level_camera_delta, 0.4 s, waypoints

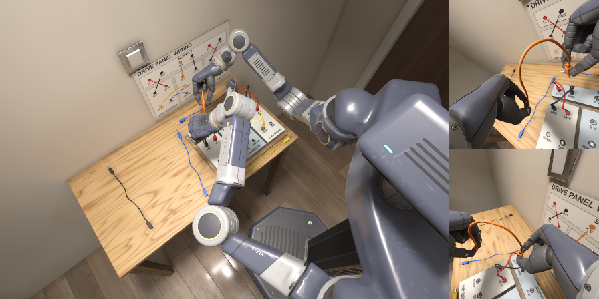R -100 743 573, -7 82 -57, -99 0 11, 1, tips 15 35 124, 16 57 126, 7 45 64, -10 43 57, -22 41 51. L -96 754 446, -2 100 8, 99 3 -10, 0, tips 15 -36 124, 16 -57 125, 6 -45 63, -10 -43 56, -22 -42 51. Base. Camera 957, -3 89 45, 100 3 0

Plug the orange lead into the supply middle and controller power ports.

R541510547500496500499t501509497i502491497m500499500r500500500l500500500 L558505573527497497499t502483494i503516494m500501500r500500500l501501501 B500500500
